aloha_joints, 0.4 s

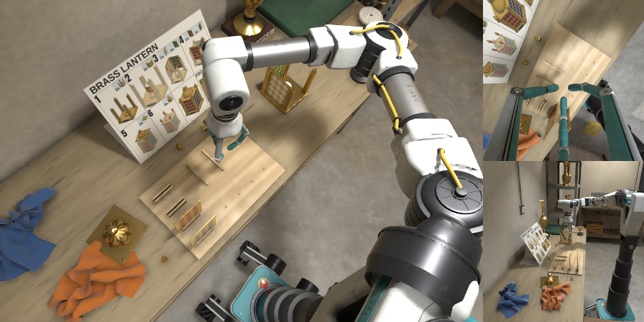R joints 69 54 -73 109 -101 95 60, 444 -202 984, -1 -1 -100, -99 12 1, 23, tips 0 -18 200, 16 9 199, -15 9 199. Torso joints 449. Base. Camera 243 101 1808, 16 -34 -93, -80 -60 9
[1.210, 0.950, -1.266, 1.910, -1.771, 1.657, 1.044, 0.13, 0.000, -0.018, 0.200, 0.016, 0.009, 0.199, -0.015, 0.009, 0.199, 0.449, 0.000, 0.000, 0.000]

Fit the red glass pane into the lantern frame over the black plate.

[1.217, 0.668, -1.309, 1.906, -1.820, 1.705, 1.309, 0.13, 0.000, -0.019, 0.199, 0.016, 0.009, 0.199, -0.015, 0.009, 0.199, 0.449, 0.000, 0.000, 0.000]
